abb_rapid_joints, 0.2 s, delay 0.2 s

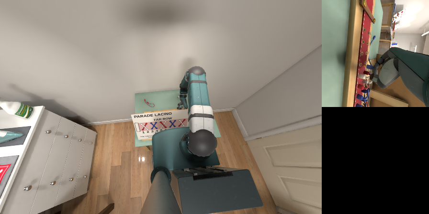R joints 10 82 75 80 120, 396 -39 61, -40 60 -69, -83 -55 0, 0, tips 18 39 105, 19 51 107, 7 45 63. Torso joints 833. Base. Head -6 63. Camera 3 167 965, 45 -4 -89, -10 -100 0
MoveAbsJ [10.3,82.1,74.6,80.0,120.1], vmax, fine, tool0;
g_MoveTo 0.0;
Set_thumb [17.6,39.0,105.5];
Set_index [19.3,51.1,107.4];
Set_middle [6.8,44.5,63.0];
Set_torso [833.4];
Set_base [0.0,0.0,0.0];
Set_head [-5.6,63.1];

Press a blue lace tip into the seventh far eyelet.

MoveAbsJ [10.3,82.4,74.4,79.9,120.1], vmax, fine, tool0;
Set_thumb [18.0,44.4,102.9];
Set_index [20.8,44.6,103.2];
